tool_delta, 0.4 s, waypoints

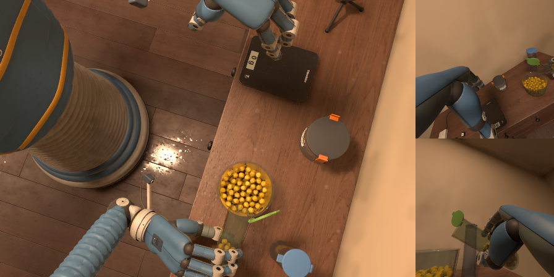R 44 1027 -124, 95 30 -13, 19 -83 -52, 54, tips 26 32 198, 37 112 200, 7 112 199, -22 114 194. L 51 761 342, 0 100 0, -95 0 31, 154, tips 26 17 196, 37 -167 198, 7 -168 200, -22 -169 194. Camera 1159, -1 99 16, 100 1 0

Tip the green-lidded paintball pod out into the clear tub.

R500500500500500500485t501524496i500486497m500495499r500497499 L500500500500500500500
